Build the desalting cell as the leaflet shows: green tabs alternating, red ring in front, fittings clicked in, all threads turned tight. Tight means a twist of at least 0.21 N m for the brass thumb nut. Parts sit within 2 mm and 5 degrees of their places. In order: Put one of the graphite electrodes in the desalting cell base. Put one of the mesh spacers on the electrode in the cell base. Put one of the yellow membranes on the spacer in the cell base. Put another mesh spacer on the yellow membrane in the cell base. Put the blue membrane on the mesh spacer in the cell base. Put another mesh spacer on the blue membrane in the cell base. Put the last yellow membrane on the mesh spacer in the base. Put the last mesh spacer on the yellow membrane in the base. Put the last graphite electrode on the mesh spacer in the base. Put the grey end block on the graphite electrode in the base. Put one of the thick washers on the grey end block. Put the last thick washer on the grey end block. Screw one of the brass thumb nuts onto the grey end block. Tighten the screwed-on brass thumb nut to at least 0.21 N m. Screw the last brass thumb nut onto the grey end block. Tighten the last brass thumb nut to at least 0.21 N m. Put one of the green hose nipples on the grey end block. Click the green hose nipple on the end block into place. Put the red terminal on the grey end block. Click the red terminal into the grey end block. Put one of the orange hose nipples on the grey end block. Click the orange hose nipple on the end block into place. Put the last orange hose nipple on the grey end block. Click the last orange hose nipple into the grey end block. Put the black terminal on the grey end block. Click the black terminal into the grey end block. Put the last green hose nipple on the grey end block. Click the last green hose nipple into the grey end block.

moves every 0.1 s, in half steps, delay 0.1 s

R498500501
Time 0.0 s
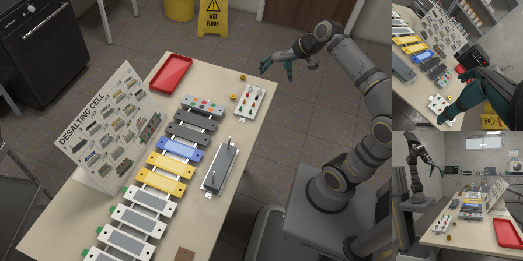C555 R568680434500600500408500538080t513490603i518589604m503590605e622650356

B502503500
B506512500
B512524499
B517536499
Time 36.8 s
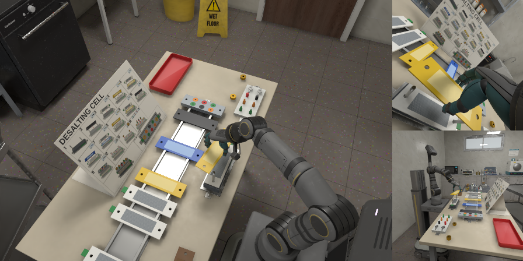C555 R519726390500600500416500555051t512506605i517570605m504570605e582676311

R513524502
hold
R501504502500498500500
hold
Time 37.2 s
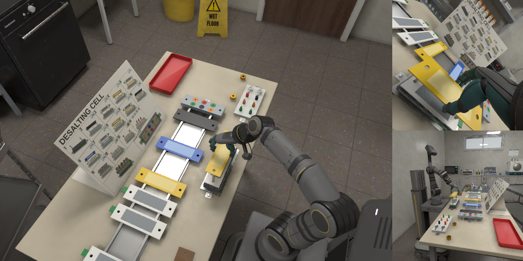C555 R524730390500600500408500540051t512506605i517570605m504570605e583676312

hold
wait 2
R498502501498500497500
R497506502497498495500
R497510502
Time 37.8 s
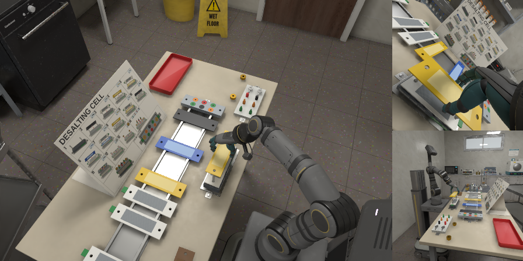C555 R524731390500600500408501539051t512506605i517570605m504570605e583676312

R497512502
hold
R498506501
hold
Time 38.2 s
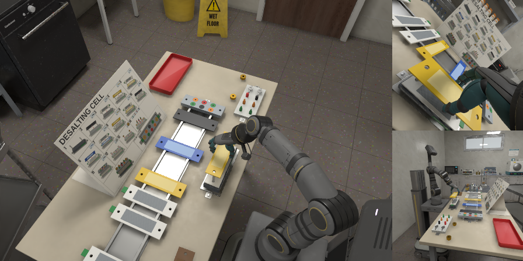C555 R524732390502600499408503539051t512506605i517570605m504570605e582675314

R500502500
hold
R501500502
hold
R499502503
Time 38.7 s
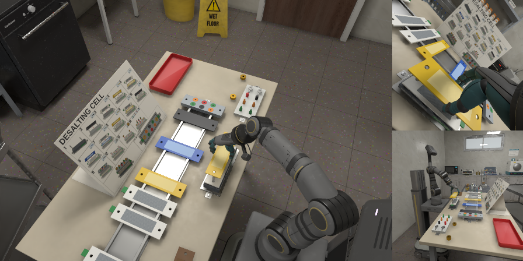C555 R524733390502600499408503539051t512506605i517570605m504570605e582675313

hold
R498502501
hold
hold
hold
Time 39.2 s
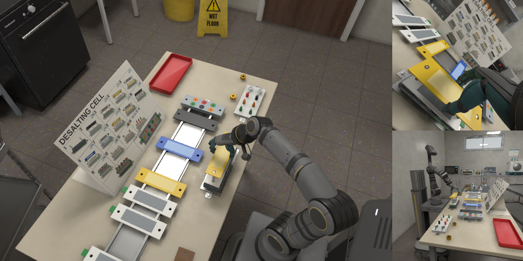C555 R524733390502600499408503539051t512506605i517570605m504570605e582675314

R498524501
R498548501497500499500
R498570501
R498574501
R500562500
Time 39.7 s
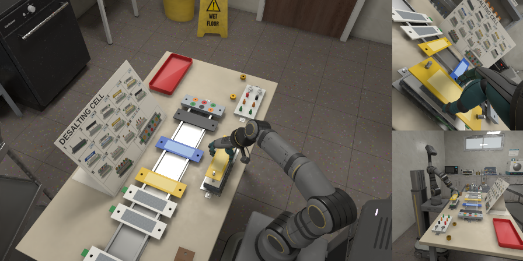C555 R524740390502600497408503539051t512506605i517570605m504570605e581675315

R500544500
R500524500
hold
hold
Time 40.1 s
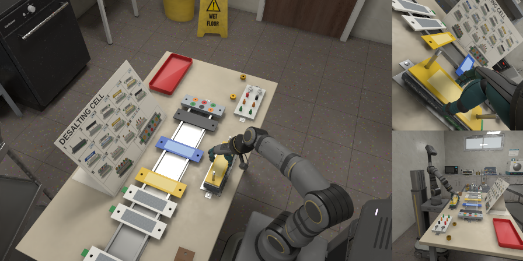C555 R524748390502600497408503539051t512506605i517570605m504570605e580675317

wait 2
Rt501508500i501500500m499500500
R498496501t500501500i500499500m500499500
R498468501500508500500t500499500i500501500m500501500
R498436501502516499500t500498500i499501500m501501500
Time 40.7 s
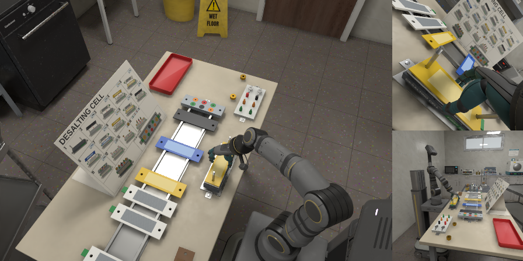C555 R524749390503600497408503539052t513506605i518571605m503571605e580675317

R494412497503528501500t500498500i500502500m500502500
R484408493503540501500t500497500i500503500m500503500
R468422484502546499500t500496500i500506500m500506500
R451440475502548499500i500506500m500506500
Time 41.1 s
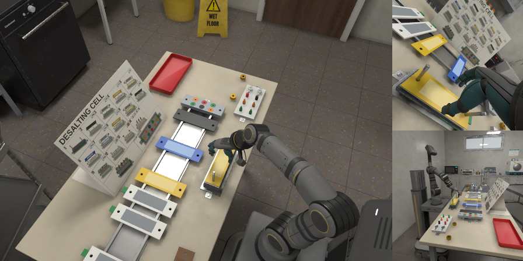C555 R523738390502600498413503548056t512503605i517572605m504572605e582676311

R430462464500548500500t500499499
R416478456501548502500
R405490449501548502500e460502479
R400498447501550502500
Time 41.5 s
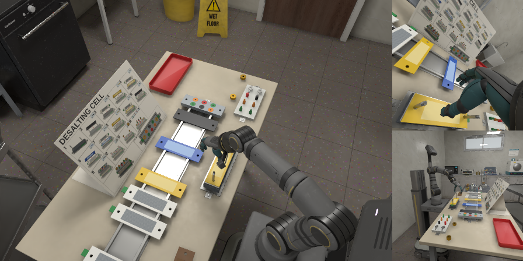C555 R513728384502600498432503574065t512501605i517579605m504578605e580677306

R397500447501550502500
R396502445501550502500
R396502445503548501500
R399504446502548499500
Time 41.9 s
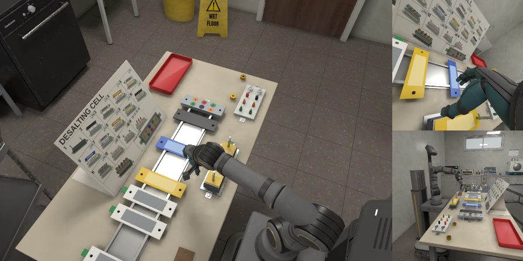C555 R496728375502600499457502590065t512501604i517579605m504579605e571676306

R408502450501544502500
R416496456500540504500e453506673
R422498462501538506500e435528666
R422512462502542503500e401548628
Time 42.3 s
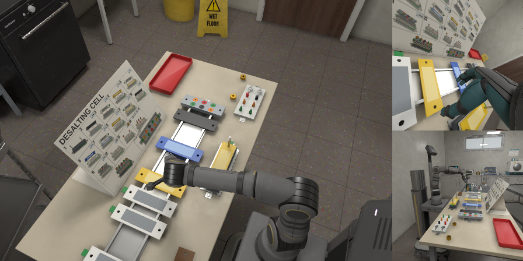C555 R480728366502600499483502598065t512501604i517579605m504579605e563675326

R424530461503546501500e382560579
R429544463503548501500e380564540
R441556467503548501500e392564517
R457570474503548501500
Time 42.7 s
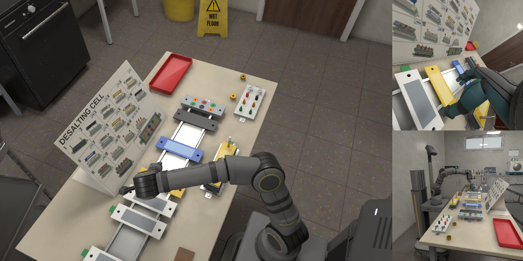C555 R468730360500600499506501600065t512501604i517579605m504579605e545684344

R471578482503544501500
R485578490501534502500
R494564497500522500500
R499538498
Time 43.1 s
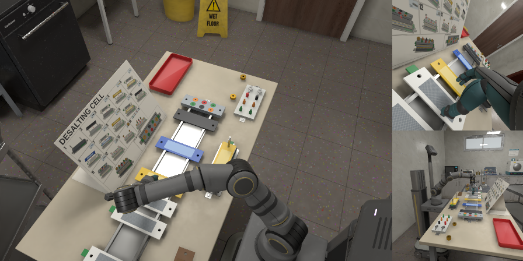C555 R461744356500600501535499594065t512501604i517579605m504579605e531693345

hold
R500502500
hold
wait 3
R501510502
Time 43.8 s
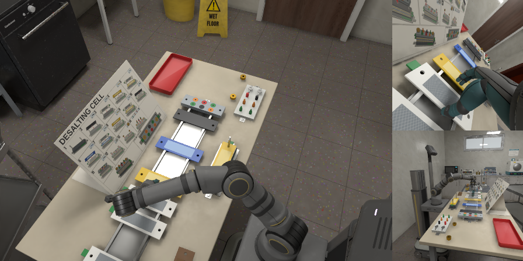C555 R460749355500600500539499592065t512501604i517579605m504579605e529695345

R499520503
R499528503
R500530500
R500526500
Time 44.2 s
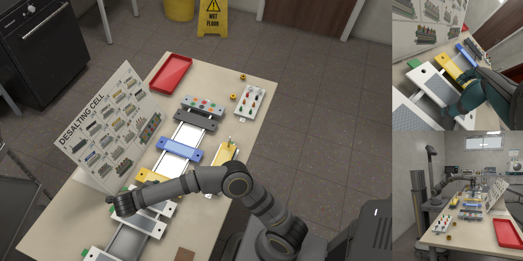C555 R460751356500600500539500592065t512501604i517579605m504579605e529696345

R500520500
R501512502
hold
hold
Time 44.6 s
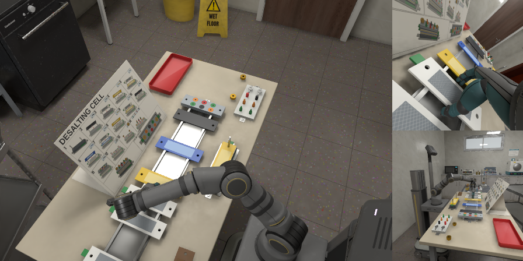C555 R460755355500600500539499592065t512501604i517579605m504579605e528696346

hold
Rt500508500i500493500m500493500
Rt500509500i500492500m500492500
Ri500492500m500492500
hold
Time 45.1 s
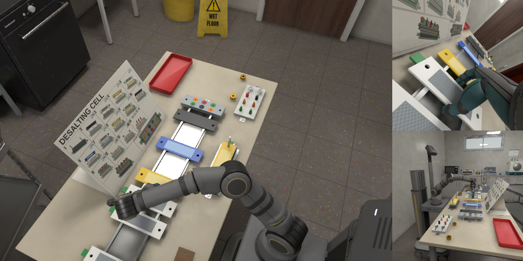C555 R460756356500600500539499592055t512506604i517574605m504574605e528696346

Rt500507500i501495500m499495500
Rt501510500i501493500m499493499
Rt501514500m499492499
Rt501515500m500492499
Rt500516500m501492499
hold
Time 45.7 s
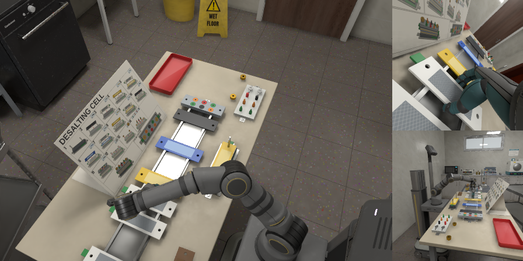C555 R460756355500600500539500592051t513507605i518571605m503571605e528696346

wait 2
R498466501500496500500e507494500
R501434502500490500500e517484497
R505408504500476500500
R511406507500464500500
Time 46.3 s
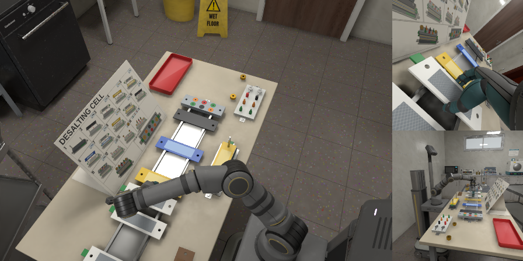C555 R460749355500600500536500593051t513507605i518571605m504571605e529695346

R519412509500456500500
R528422516500452500500
R538434522500452500500
R547444526500452500500e599446484
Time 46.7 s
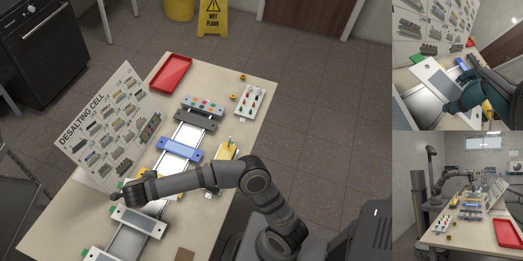C555 R464734357500600500511500599051t513507605i518571605m504571605e539687344

R558456531500452500500
R566464533500452500500
R566480533499456498500
R563494533500462496500e548482309
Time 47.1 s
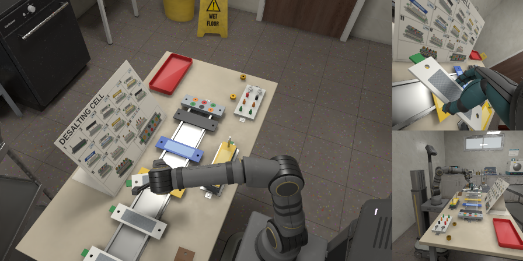C555 R474726362499600500481500598051t513507605i518571605m504571605e558677338

R560500539501464497500e524504331
R568492546501462502500
R583488551499456503500
R593492552499454503500
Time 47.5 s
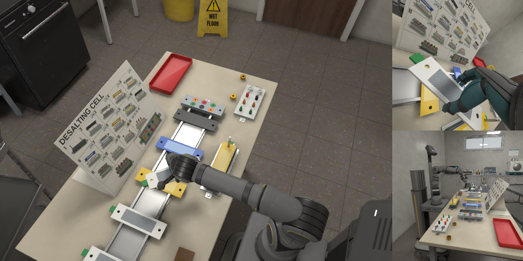C555 R483727368501600500462501593051t513507605i518571605m504571605e565676310

R593496552500452500500
R594498554500452500500
R594500554500450500500
R594500554500450500500
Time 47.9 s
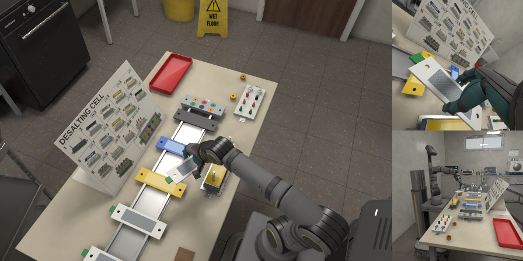C555 R499726376500600500438500578051t513507605i518571605m504571605e575677304

R593500552502450499500
R590504551501452497500
R583512546501454497500
R562522535499462498500
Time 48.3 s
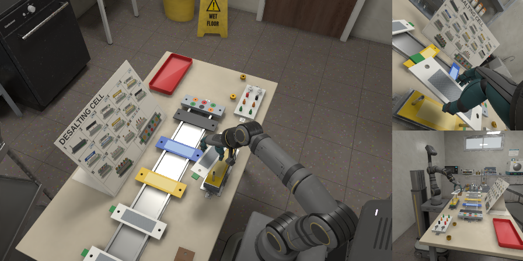C555 R517726386500600500416500554051t513507605i518571605m504571605e581677307

R539528523500472500500
R518522510500484500500
hold
R501504502501498497500
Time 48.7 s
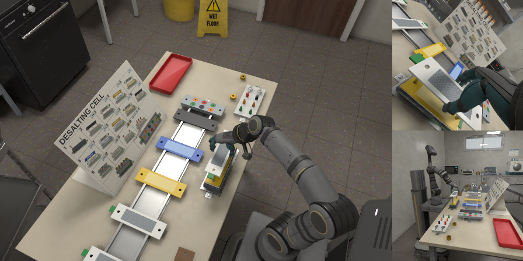C555 R524730390499600500408500540051t513507605i518571605m504571605e582676312

hold
hold
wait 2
R498504501
R501508502497500499500
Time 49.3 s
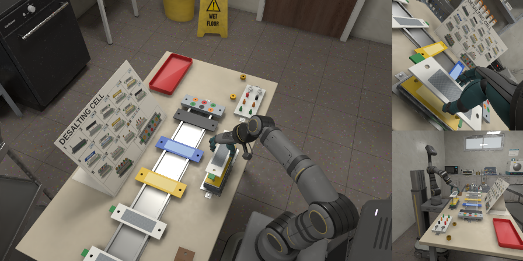C555 R524730390501600500408500539051t513507605i518571605m504571605e582676312

R501510502
R499510503
R498508501
R497506502
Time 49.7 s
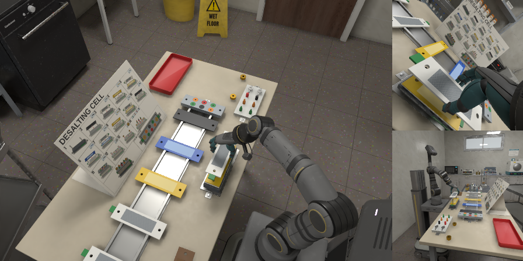C555 R524732390501600499408501539051t513507605i518571605m504571605e581676312

R498502501
R500502500
hold
R503502501
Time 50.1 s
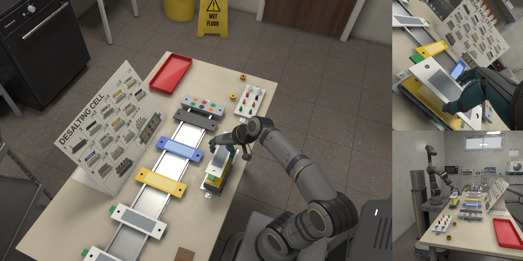C555 R524732390501600499408501539051t513507605i518571605m504571605e581676312

hold
R499502503
hold
hold
R498500501
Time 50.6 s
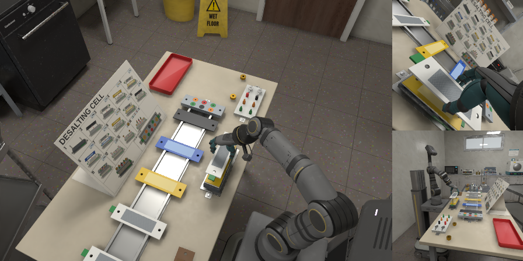C555 R525733390501600499408501539051t513507605i518571605m504571606e581676312

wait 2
R498522501
R498546501
R498566501
R498568501
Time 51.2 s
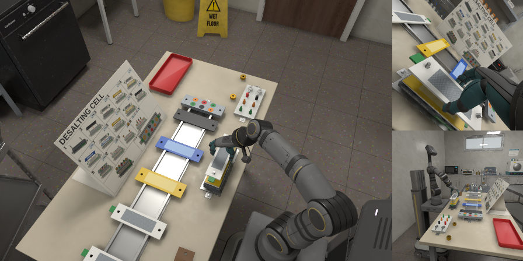C555 R524736390501600499408501539051t513507605i518571605m504571606e581675313

R500558500
R500542500
R500522500
hold
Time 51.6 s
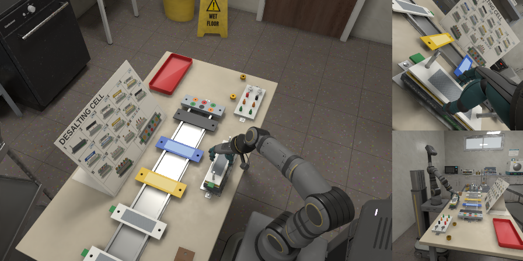C555 R524747390501600499408501539051t513507605i518571605m504571606e580675316

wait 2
Rt501508500i500499500m500499500
R499496503t500499500i500499500m500499500
R499472503500508500500i500501500m500501500
R498444501500516500500t500498500i500501500m500501500
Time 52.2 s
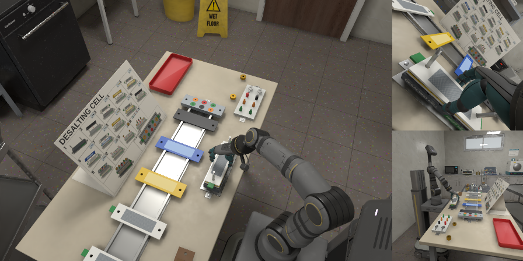C555 R525748390501600499408501539052t513507605i518572605m504572606e580675316

R494426501500530500500t500498500i500502500m500502500
R491424505500540500500t500498500i500503500m500503500
R483434510500546500500t500497500i500506500m500506500
R473444513502548499500
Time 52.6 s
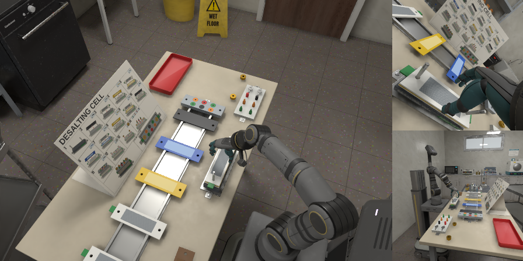C555 R524737390501600499415501553057t513504605i518574605m504574606e581676311

R461458521502548499500t500498499i499503500
R450470525500548500500t500498499
R438482532500548500500
R431492536501548502500
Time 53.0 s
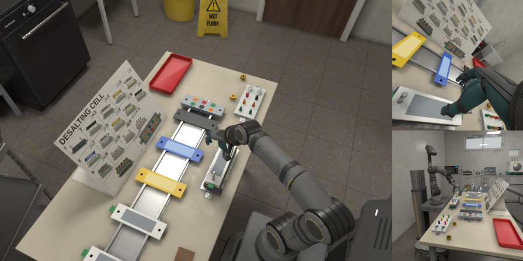C555 R518729393501600499433501575064t513502605i518578605m504579606e578676309

R426498539503548501500
R423500538501548502500
R424504537501548502500
R429506537501548502500
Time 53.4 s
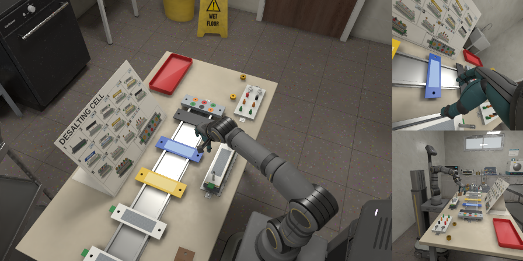C555 R506728400501600499457501590065t513500604i518578605m504579606e570674318

R434512534503548501500
R438516532503548501500
R445524530503550501500
R451532527504550502500
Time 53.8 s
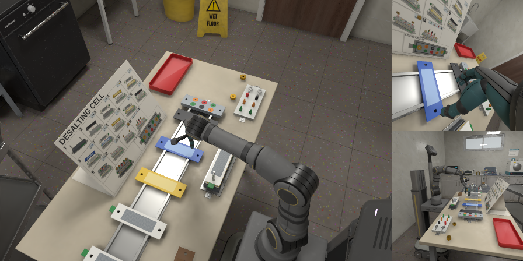C555 R494729405501600499484501599065t513500604i518578605m504579606e563676333

R459540522503548501500
R466548517501548502500e449534560
R473556513501548502500
R481562511501546502500
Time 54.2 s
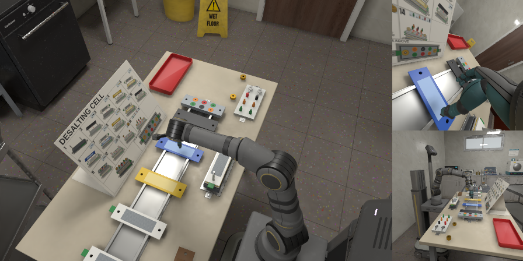C555 R487736409501600500514500599065t513500604i518578605m504579606e554681345

R490564506503536501500
R495558503502526499500
R500540500500514500500
R500520500
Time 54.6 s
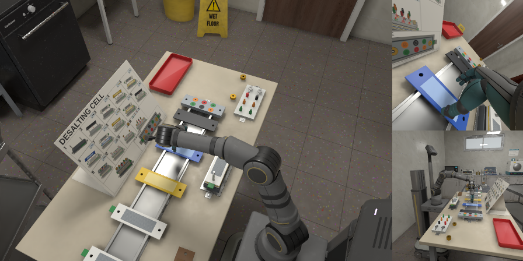C555 R484745411500600500535500594065t513500604i518578605m504579606e547686351

R500506500500502500500
hold
hold
hold
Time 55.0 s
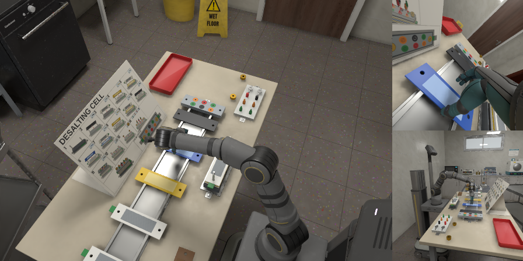C555 R484749411500600500539500592065t513500604i518578605m504579606e545687352

hold
R500510500
R498520501
R498528501
R498528501
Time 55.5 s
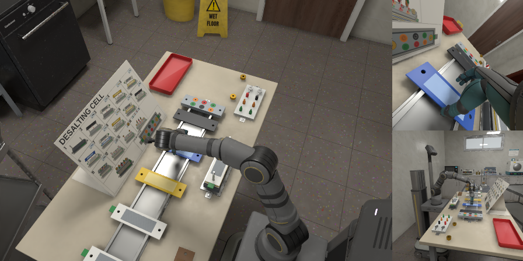C555 R484751411500600501539499592065t513500604i518578605m504579606e545687352

R501526502
R501520502
R501514502
R500506500
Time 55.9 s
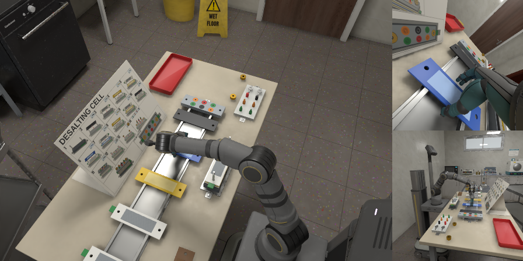C555 R484755411500600501539499592065t513500604i518578605m504579606e544688353

hold
hold
Rt500507500i500494500m500494499
Rt500510500i500493500m500491499
Ri500493500m500492500
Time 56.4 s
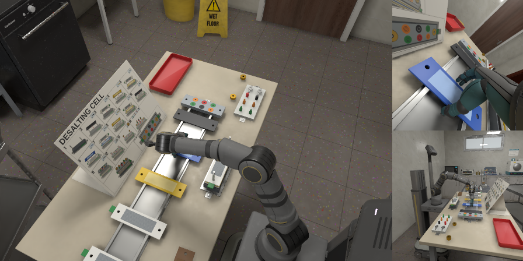C555 R484756411500600501539499592060t513503604i518576605m504576605e544688353

Rt500505500i500496500
Rt500506500i500495500m500495500
Rt500509500i500493500m499493500
Rt500511499i501492499m499492499
Rt500513500i501491500m499491499
Rt500515499
Rt499516499m501493498
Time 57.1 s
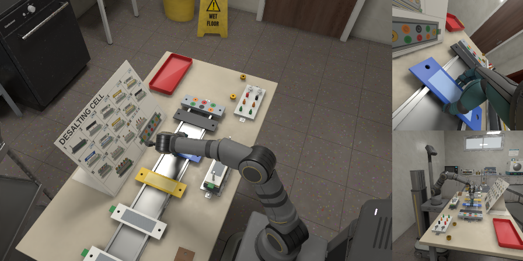C555 R484756411500600501539499592051t513506605i518570605m503570606e544688353

hold
hold
R500468500500496500500
R500436500500490500500
